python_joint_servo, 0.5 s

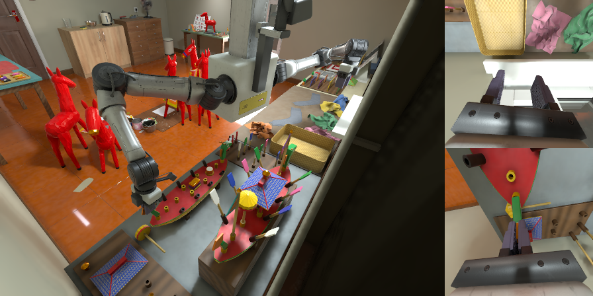R joints 56 120 -91 116 -94 55 -102, 175 -641 912, 1 -8 -100, 98 18 -1, 4. L joints 113 83 -83 127 111 -111 48, 330 400 1170, 0 0 -100, 0 100 0, 50. Torso joints 323. Base. Camera 669 -784 1552, -55 56 -62, 68 73 4
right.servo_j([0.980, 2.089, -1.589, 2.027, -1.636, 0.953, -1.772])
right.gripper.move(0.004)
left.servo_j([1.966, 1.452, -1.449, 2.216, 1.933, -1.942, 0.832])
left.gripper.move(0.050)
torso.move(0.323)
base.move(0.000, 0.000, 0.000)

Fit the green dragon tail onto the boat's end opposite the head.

right.servo_j([0.979, 2.087, -1.590, 2.026, -1.637, 0.950, -1.771])
right.gripper.move(0.019)
